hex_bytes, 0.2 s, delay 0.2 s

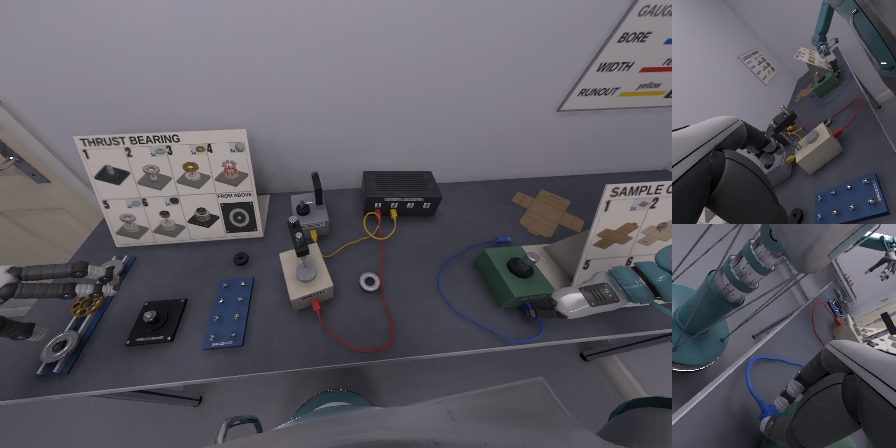R 441 495 181, -6 97 22, -98 -2 -18, 2, tips 18 35 124, 16 59 125, 6 45 62. L -373 319 118, 30 94 17, -82 34 -45, 96, tips 15 12 123, 21 -106 124, 4 -106 125. Base. Camera 538, 0 75 66, 100 0 0

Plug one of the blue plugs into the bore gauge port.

7F87FF800815808804FFF800800800800800800800800800800800800800800800000800800800800800800800800800800800800
